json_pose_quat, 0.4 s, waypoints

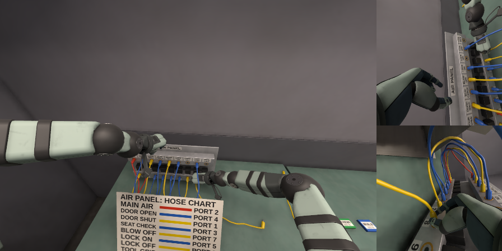R 560 9 896, 46 14 -88, -7 99 12, 2, tips 15 29 103, 14 48 105, 6 38 53, -8 36 47. L 497 180 1202, 35 32 -88, -77 63 -8, 17, tips 12 -19 105, 13 -60 105, 5 -36 62, -8 -34 55. Base. Camera 142 10 1590, 81 9 -58, 11 -99 0
{"right": {"position": [0.560, 0.009, 0.896], "rotation": [0.238, -0.018, 0.969, 0.067], "gripper": 0.002, "thumb": [0.015, 0.029, 0.103], "index": [0.014, 0.048, 0.105], "middle": [0.006, 0.038, 0.053], "ring": [-0.008, 0.036, 0.047]}, "left": {"position": [0.497, 0.180, 1.202], "rotation": [0.235, -0.423, 0.872, 0.070], "gripper": 0.017, "thumb": [0.012, -0.019, 0.105], "index": [0.013, -0.060, 0.105], "middle": [0.005, -0.036, 0.062], "ring": [-0.008, -0.034, 0.055]}, "base": [0.000, 0.000, 0.000]}

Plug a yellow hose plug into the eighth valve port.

{"right": {"position": [0.566, 0.008, 0.896], "rotation": [0.239, -0.017, 0.969, 0.066], "gripper": 0.000, "thumb": [0.017, 0.057, 0.088], "index": [0.019, 0.019, 0.088]}, "left": {"thumb": [0.012, -0.018, 0.105], "middle": [0.005, -0.036, 0.063], "ring": [-0.008, -0.034, 0.054]}}
